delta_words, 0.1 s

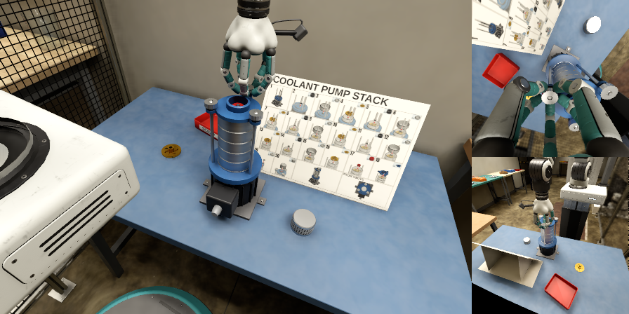R 37 274 530, 0 100 0, -77 0 -64, 26, tips 0 -21 146, 19 -5 147, 11 17 146, -13 17 146, -20 -8 146. Base. Camera 584, 2 68 73, 100 -3 0

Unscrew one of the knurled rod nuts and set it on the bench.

R right 0 tipaway 0 open 7t500496500i503498500m502503500r498503500l497499500 B500500500
